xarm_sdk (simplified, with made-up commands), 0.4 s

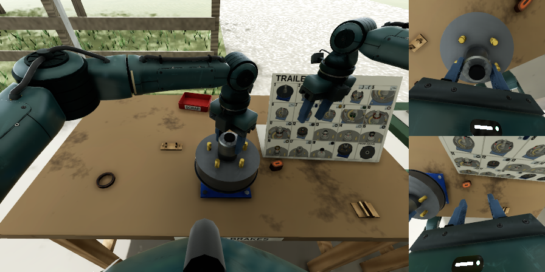R 523 -304 1017, 0 0 -100, 26 -97 0, 48. L 464 -68 969, 0 0 -100, -71 -71 0, 58. Base. Head 0 44. Camera 111 0 1338, 72 0 -70, 0 -100 0
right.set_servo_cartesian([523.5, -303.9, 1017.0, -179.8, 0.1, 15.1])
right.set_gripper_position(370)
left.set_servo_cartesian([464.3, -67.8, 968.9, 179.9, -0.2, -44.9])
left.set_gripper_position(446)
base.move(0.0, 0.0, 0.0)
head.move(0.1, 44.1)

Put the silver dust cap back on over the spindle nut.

right.set_servo_cartesian([523.6, -304.0, 1017.4, -179.8, 0.1, 15.1])
right.set_gripper_position(447)
left.set_servo_cartesian([464.4, -67.8, 970.9, 179.9, -0.2, -45.3])
left.set_gripper_position(562)
base.move(0.2, 0.1, 0.0)
